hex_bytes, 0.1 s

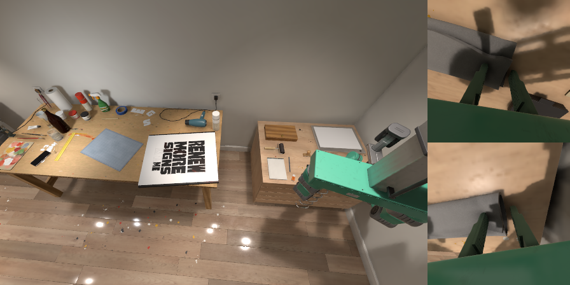R 1307 1413 700, -12 99 1, 99 12 3, 45. L 1067 1412 711, 12 99 -1, -99 12 4, 43. Base. Camera 2040, -2 80 60, 100 2 0

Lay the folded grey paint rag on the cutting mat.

8067F6808800800800C16802802811800800800C18800800800
